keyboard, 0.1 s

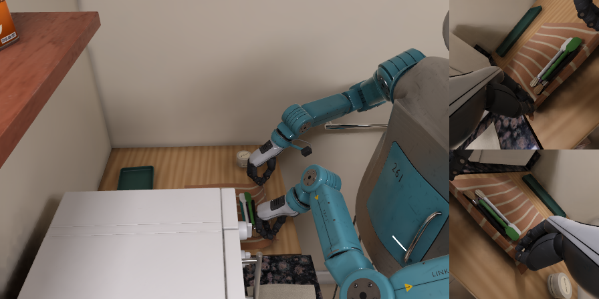R 115 747 836, 5 100 1, -98 5 -18, 0, tips 16 43 122, 23 53 124, 5 51 123. L 122 748 633, 5 100 0, 99 -4 -9, 0, tips 16 -41 125, 22 -51 126, 4 -47 124. Base. Camera 1704, 0 60 80, 100 0 0

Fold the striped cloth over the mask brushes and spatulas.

R> a5 r1 l1 L> a5 r2
